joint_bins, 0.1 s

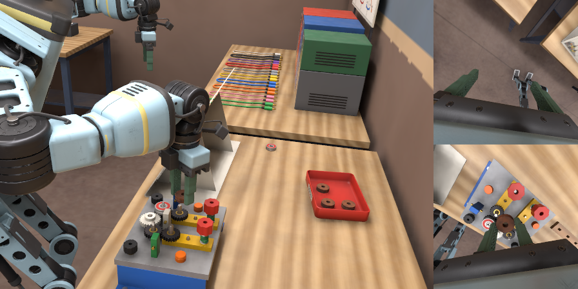R joints 77 82 -54 117 86 -93 7, 390 -434 158, -1 0 -100, 45 -89 0, 36. L joints 114 75 -86 117 -87 95 -137, 412 381 208, 0 0 -100, 0 -100 0, 110. Torso joints 445. Base. Camera 243 -1173 654, 25 86 -45, 97 -25 6

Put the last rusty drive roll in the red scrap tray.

132 111 128 114 121 121 138 61 128 128 128 128 128 128 128 255 129 128 128 128
